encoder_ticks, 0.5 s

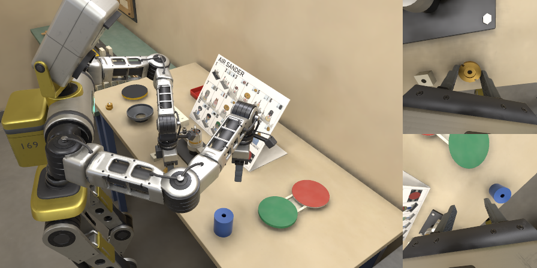R joints 84 34 -75 82 84 -101 67, 516 -182 162, 0 0 -100, -35 -94 0, 64. L joints 81 17 -103 111 76 -79 95, 326 9 19, 0 0 -100, -2 -100 0, 49. Torso joints 435. Base. Camera 220 -947 934, 18 77 -62, 97 -22 0
3007,2437,1194,2979,2998,901,2805,64,2968,2242,877,3306,2916,1153,3123,49,435,0,0,2048

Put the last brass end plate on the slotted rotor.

3007,2437,1194,2979,2998,900,2806,64,3056,2277,971,3339,3035,1072,3302,39,435,0,0,2048
